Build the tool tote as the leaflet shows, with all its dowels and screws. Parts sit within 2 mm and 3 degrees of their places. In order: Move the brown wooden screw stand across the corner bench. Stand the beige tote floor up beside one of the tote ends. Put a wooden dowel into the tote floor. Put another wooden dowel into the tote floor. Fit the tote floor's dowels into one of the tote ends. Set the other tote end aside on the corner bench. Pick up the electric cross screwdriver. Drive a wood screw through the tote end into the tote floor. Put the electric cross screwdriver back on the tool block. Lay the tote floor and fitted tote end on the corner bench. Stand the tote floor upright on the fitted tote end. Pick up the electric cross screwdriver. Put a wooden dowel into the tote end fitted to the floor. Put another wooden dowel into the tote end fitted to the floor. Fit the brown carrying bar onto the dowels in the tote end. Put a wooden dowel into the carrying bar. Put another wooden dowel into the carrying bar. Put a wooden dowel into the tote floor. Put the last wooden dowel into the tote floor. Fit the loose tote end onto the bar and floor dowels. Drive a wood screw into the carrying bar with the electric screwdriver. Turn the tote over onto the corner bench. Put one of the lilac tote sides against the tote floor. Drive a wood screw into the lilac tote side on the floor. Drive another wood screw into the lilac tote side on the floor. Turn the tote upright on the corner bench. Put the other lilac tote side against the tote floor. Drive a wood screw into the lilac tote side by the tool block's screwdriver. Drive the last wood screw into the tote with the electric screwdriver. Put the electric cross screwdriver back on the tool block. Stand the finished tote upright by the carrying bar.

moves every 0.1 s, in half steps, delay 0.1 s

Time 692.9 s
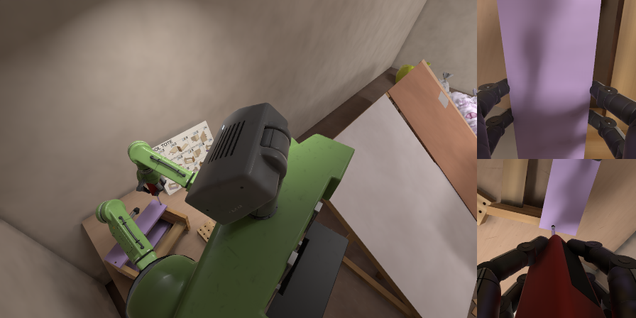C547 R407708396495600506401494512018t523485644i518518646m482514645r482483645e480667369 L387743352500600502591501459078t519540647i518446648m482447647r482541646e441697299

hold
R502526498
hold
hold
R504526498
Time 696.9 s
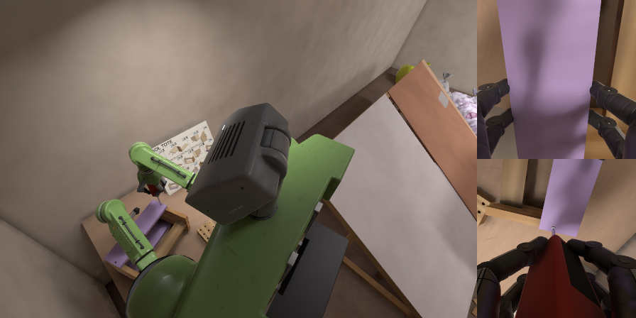C547 R407710396494600506401494512018t522485645i518518646m482515645r482483645e481668369 L387743352500600502591501459078t519540647i518446648m482447647r482541646e441697299

R504532498
hold
R504534498
hold
hold
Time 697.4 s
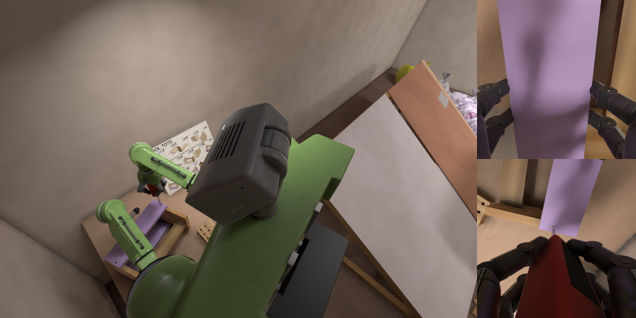C547 R407710396494600506401493512018t522485645i518518646m482515645r482483645e481668369 L387743352500600502591501459078t519540647i518446648m482446647r482541646e441697299

hold
R504534500
hold
R504534498
R504534498
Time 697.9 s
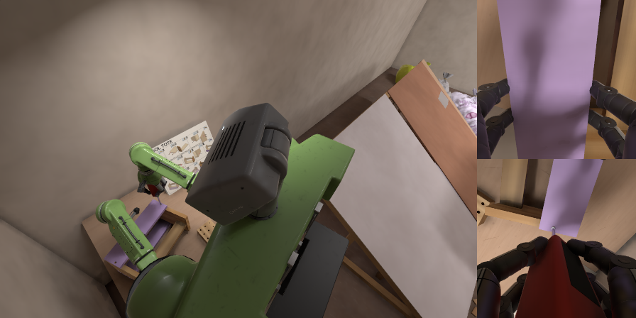C547 R407710396494600506401493512018t522485645i518518646m482515645r482483645e481669369 L387743352500600502591501459078t519540647i518446648m482447647r482541646e441697299

hold
R504536500
hold
hold
R506536499
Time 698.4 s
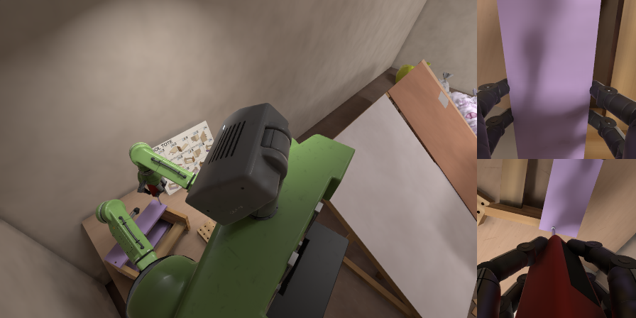C547 R407710396494600506401493512018t522485645i518518646m482515645r482483645e481669369 L387743352500600502591501459078t519540647i518446648m482446647r482540646e441697299

hold
R504536498
hold
R504536498
hold
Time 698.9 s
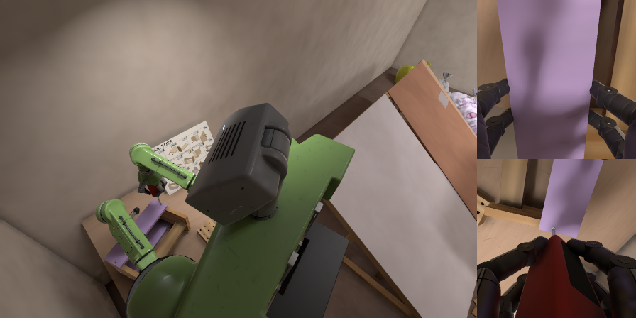C547 R407711396494600506401493512018t522484645i518518646m482515645r482483645e481669369 L387743352500600502591501459078t519540647i518446648m482446647r482541646e441697299

hold
hold
hold
hold
hold
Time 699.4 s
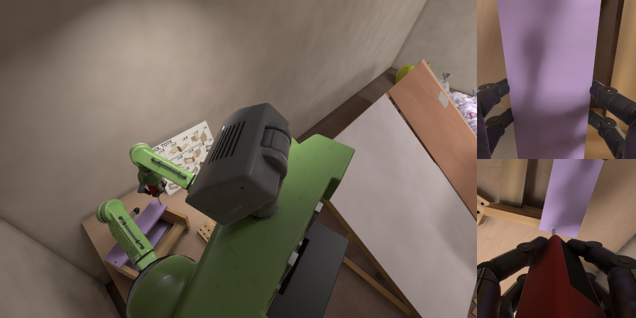C547 R407711396494600506401493512018t522484645i518518646m482515645r482483645e481669369 L387743352500600502591501459078t519540647i518446648m482447647r482541646e441697299

hold
hold
R504530500 L500510500t500486498i500522500m500527499r500474495
R504522500 Lt500501500i500500501m500500501r500500501
R502510502 Li500499500m500499500r500501500
R500494502 Lt500501500i500499500m500499500r500501500
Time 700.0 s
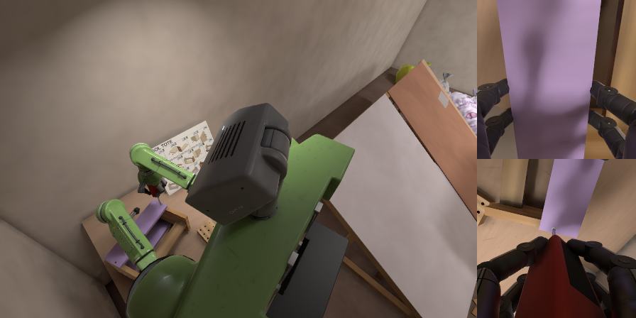C547 R407711396494600506401494512018t522484645i518518646m482515645r482483645e481669369 L387743352500600502591501459080t519541647i518445648m482446647r482541647e441697299

R498470502 L500504498t500501500i500499500m500499500r500501500
R500446502e485472504 L500492498t500502500i500498500m500498500r500501500
R506428501e489462505 L502476496t500512500i500491500m500492500r500512500e498498502
R516428502e494476503 L504460496t500521499i500484499m500487500r500520499e493488505
R534444502500502500500e514466502 L504448498t499520499i500485499m500487500r500520499e495490505
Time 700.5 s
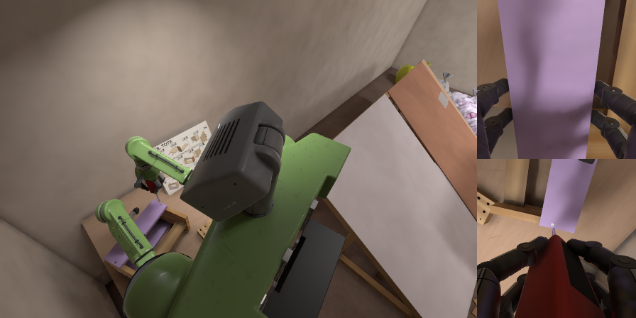C547 R407702397496600505401495514018t522485645i518518646m482515645r482483646e480663369 L386743353500600502591501459090t519546647i518441648m482442647r482546647e442697299

R554470504500504500500 L502446498t499510500i500492499m500493500r500510500
R577504499498506498500e558514489 L502456500t500501500i500499500m500500499r500502500
R593530493498508498500e568550484 L502470500i500503500m500504500
R604548486498510498500e579570477 L502484498i500504500m500504500e497484506
R605554480500510498500e584568474 L502494498i500504499m500504500e500486500
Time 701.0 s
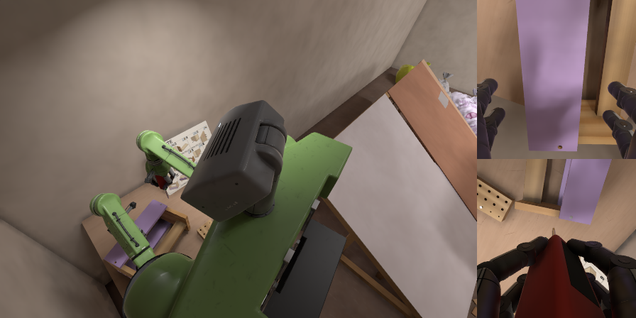C547 R419697397496600505402495517018t522485645i518518646m482515645r482483646e491664367 L387732352500600502591501459120t518564647i518427647m482431647r482564647e440694301

R604558476500510498500e588558468 Li500504499m500504500
R602560474498510498500 Li500504499
R600560473498510498500 Li500504500
R600560473498510496500 Li500503500
R598560471498510496500 L502500498
